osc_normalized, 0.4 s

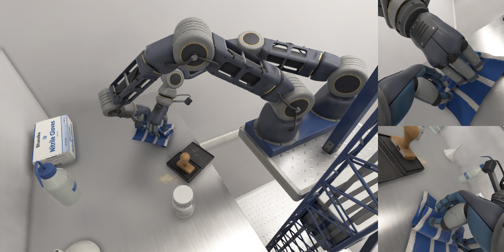R 412 519 34, 0 0 -100, -47 88 0, 27, tips 13 20 105, 17 59 106, 3 59 105, -10 59 102. L 473 564 37, 1 -1 -100, -59 81 -1, 27, tips 13 -19 104, 18 -59 105, 3 -59 105, -11 -59 102. Camera -163 643 646, 64 -28 -71, -42 -91 -2

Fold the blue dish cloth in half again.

[0.074, -0.042, 0.236, 0.003, 0.003, 0.058, 0.34, 0.000, 0.000, 0.000, 0.000, 0.000, 0.000, 0.000, 0.000, 0.000, 0.000, 0.000, 0.000, -0.081, 0.042, 0.234, -0.001, 0.002, 0.043, 0.33, 0.000, 0.000, 0.000, 0.000, 0.000, 0.000, 0.000, 0.000, 0.000, 0.000, 0.000, 0.000]
